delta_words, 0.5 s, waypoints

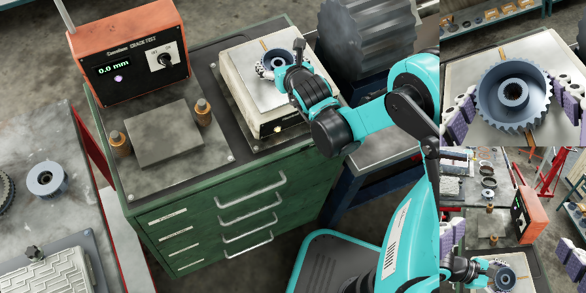R 161 506 650, -88 48 -3, -7 -7 99, 116. L 107 882 716, -19 57 80, 97 0 23, 88. Camera 1007, -4 88 47, 100 5 0

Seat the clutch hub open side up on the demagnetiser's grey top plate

R near 1 tipaway 0 L right 1 up 2 near 2 tipaway 0 open 28
